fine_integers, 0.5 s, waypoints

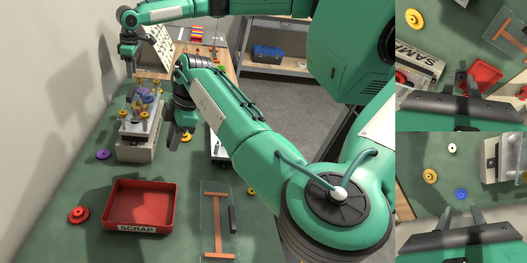R 767 -223 135, 1 0 -100, 0 100 0, 46. L 556 191 140, 20 7 -98, -34 94 0, 28. Base. Camera 519 657 552, -5 -79 -62, -99 -2 10
76690,-22293,13452,-49,31355,14,4587,55595,19119,13976,-4992,28893,584,2829,0,0,0

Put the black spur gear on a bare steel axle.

76736,-22407,13448,-47,31351,12,4587,39402,7380,13886,-8677,28127,1042,1836,4,0,4
